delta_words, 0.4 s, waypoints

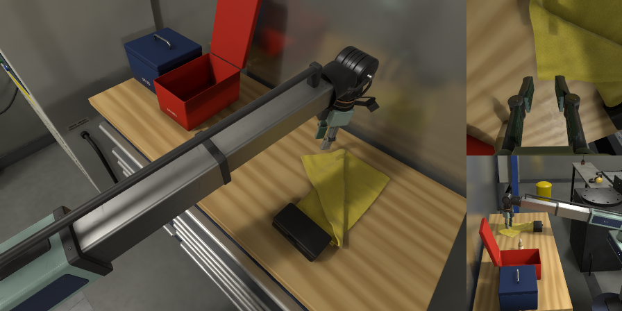R 270 532 499, 0 100 0, 15 0 -99, 31. Base. Camera 624, 2 77 63, 100 -3 0

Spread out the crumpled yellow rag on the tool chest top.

R left 7 down 17 near 2 ccw 29
